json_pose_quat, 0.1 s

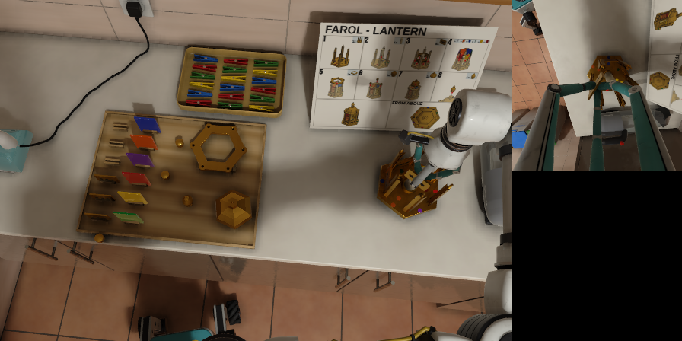R 347 -676 1102, 0 -2 -100, 62 -79 1, 0, tips 0 -8 199, 4 4 198, -4 4 198. Base. Camera 63 -264 2041, 36 -6 -93, -16 -99 0
{"arm": {"position": [0.347, -0.676, 1.102], "rotation": [0.008, 0.945, 0.326, -0.001], "gripper": 0.000, "thumb": [0.000, -0.008, 0.199], "index": [0.004, 0.004, 0.198], "middle": [-0.004, 0.004, 0.198]}, "base": [0.000, 0.000, 0.000]}

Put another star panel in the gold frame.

{"arm": {"position": [0.346, -0.676, 1.084], "rotation": [0.011, 0.945, 0.327, -0.001], "gripper": 0.007, "thumb": [0.000, 0.005, 0.194], "index": [-0.010, -0.006, 0.191], "middle": [0.009, -0.006, 0.191]}}
